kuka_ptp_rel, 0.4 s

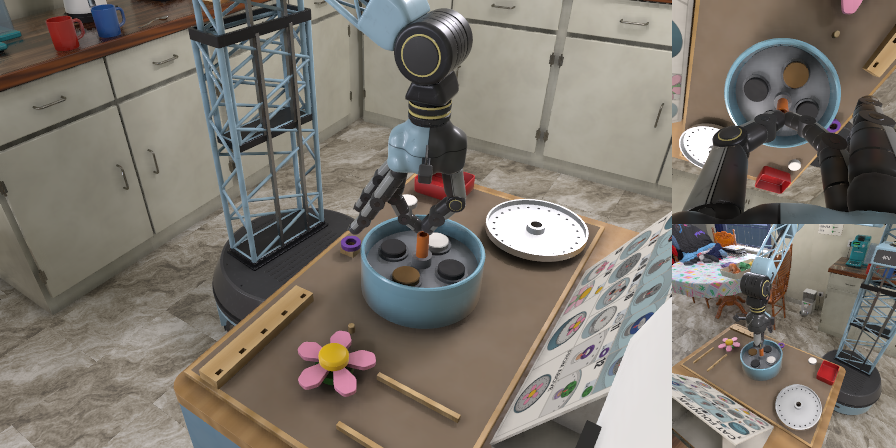R joints 57 82 54 78 108 -58 -19, 757 -351 156, 0 0 -100, -85 -53 0, 0, tips 0 -10 175, 30 103 173, 0 8 177, -30 106 171. Torso joints 781. Camera 1179 -950 666, -59 57 -58, 71 70 -4

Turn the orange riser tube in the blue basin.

PTP_REL {A1 -0.03, A2 0.20, A3 -0.18, A4 0.06, A5 -0.19, A6 0.26, A7 0.15}
GRIP(0.2)
SET_ring({ring_x 0.0, ring_y -5.2, ring_z 2.8})
